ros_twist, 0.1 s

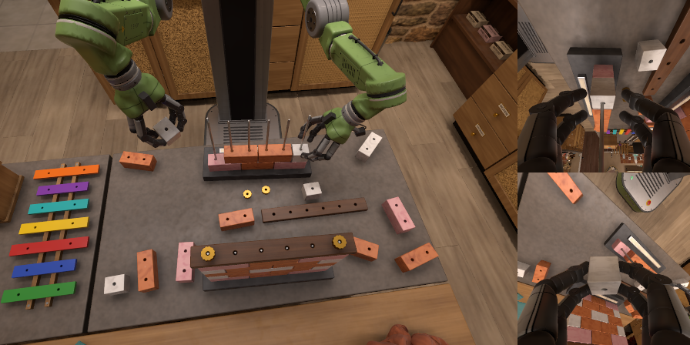R 593 -173 259, 6 23 -97, -67 73 13, 33, tips 19 -24 146, 18 25 146, -18 25 146, -18 -24 146. L 563 190 129, 1 -54 -84, 100 0 1, 49, tips 19 32 147, 18 -32 146, -18 -32 146, -18 33 147. Base. Camera 995 10 782, -48 5 -88, 5 100 2

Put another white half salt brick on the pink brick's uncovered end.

right_twist: {linear: {x: -0.018, y: 0.067, z: 0.042}, angular: {x: 0.20, y: -0.11, z: 0.61}}
right_gripper: {position: 0.018}
right_thumb: {thumb_x: 0.000, thumb_y: 0.000, thumb_z: 0.000}
right_index: {index_x: 0.000, index_y: 0.000, index_z: 0.000}
right_middle: {middle_x: 0.000, middle_y: 0.000, middle_z: 0.000}
right_ring: {ring_x: 0.000, ring_y: 0.000, ring_z: 0.000}
left_twist: {linear: {x: 0.000, y: 0.000, z: 0.000}, angular: {x: 0.00, y: 0.00, z: 0.00}}
left_gripper: {position: 0.049}
left_thumb: {thumb_x: 0.000, thumb_y: 0.000, thumb_z: 0.000}
left_index: {index_x: 0.000, index_y: 0.000, index_z: 0.000}
left_middle: {middle_x: 0.000, middle_y: 0.000, middle_z: 0.000}
left_ring: {ring_x: 0.000, ring_y: 0.000, ring_z: 0.000}
cmd_vel: {linear: {x: 0.000, y: 0.000}, angular: {z: 0.00}}
